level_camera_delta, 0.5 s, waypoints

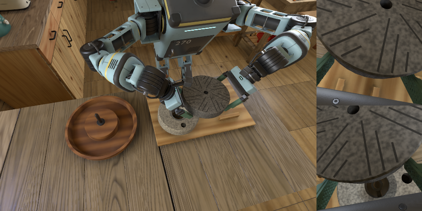R 120 495 335, 63 77 15, 22 1 -98, 110. L 266 496 371, -63 76 -18, -28 0 96, 110. Base. Camera 634, 3 84 54, 100 -3 0

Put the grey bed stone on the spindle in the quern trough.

R509491504499500496500 L490492502499500503500 B499488499
